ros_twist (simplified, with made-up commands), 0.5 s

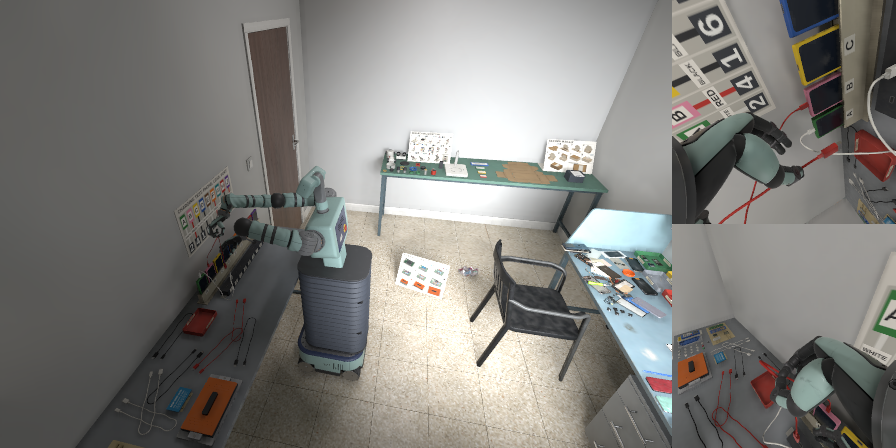R 518 278 1173, -42 58 -70, 85 53 -8, 0, tips 15 32 90, 16 43 91, 6 37 54. L 534 222 1025, 2 91 -41, -100 2 0, 28, tips 13 -19 104, 18 -60 105, 3 -59 105. Base. Camera -360 1462 2147, 18 -81 -55, -98 -22 -1

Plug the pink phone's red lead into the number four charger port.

right_twist: {linear: {x: 0.000, y: 0.001, z: 0.000}, angular: {x: 0.00, y: 0.00, z: 0.00}}
right_gripper: {position: 0.000}
right_thumb: {thumb_x: 0.000, thumb_y: 0.000, thumb_z: 0.000}
right_index: {index_x: 0.000, index_y: 0.000, index_z: 0.000}
right_middle: {middle_x: 0.000, middle_y: 0.000, middle_z: 0.000}
left_twist: {linear: {x: 0.001, y: 0.056, z: -0.099}, angular: {x: 0.01, y: 0.00, z: -0.18}}
left_gripper: {position: 0.028}
left_thumb: {thumb_x: 0.000, thumb_y: 0.000, thumb_z: 0.000}
left_index: {index_x: 0.000, index_y: 0.000, index_z: 0.000}
left_middle: {middle_x: 0.000, middle_y: 0.000, middle_z: 0.000}
cmd_vel: {linear: {x: 0.000, y: 0.000}, angular: {z: 0.000}}
